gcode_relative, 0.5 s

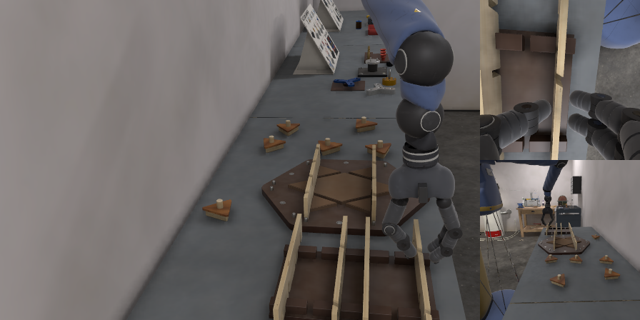R 556 305 87, -7 2 -100, -98 19 7, 20, tips 0 -22 176, 15 20 177, -15 21 178. Camera 831 1173 669, 6 -91 -40, -100 -3 -7

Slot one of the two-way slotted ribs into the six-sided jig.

G91 G1 X0.3 Y-0.1 Z-21.8 A0.0 B0.0 C0.0 S20.5
